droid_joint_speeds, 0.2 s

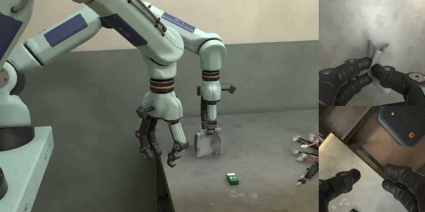R joints -11 31 11 110 -46 61 -104, 520 -90 173, -2 2 -100, -64 76 3, 39, tips 0 -32 177, 15 30 178, -15 30 178. L joints 4 53 9 68 -50 74 80, 725 230 103, 0 -2 -100, -10 -99 2, 0, tips 0 10 175, 15 -9 177, -15 -9 177. Torso joints 492. Camera 424 -954 606, 10 94 -32, 99 -11 -3

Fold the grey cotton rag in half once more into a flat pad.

[0.01, 0.00, 0.00, 0.00, 0.00, 0.00, 0.00, 0.75, 0.000, 0.000, 0.000, 0.000, 0.000, 0.000, 0.000, 0.000, 0.000, 0.47, 0.12, 0.18, -0.25, 0.30, 0.06, -0.60, 1.00, 0.000, 0.000, 0.000, 0.000, 0.000, 0.000, 0.000, 0.000, 0.000, 0.000]
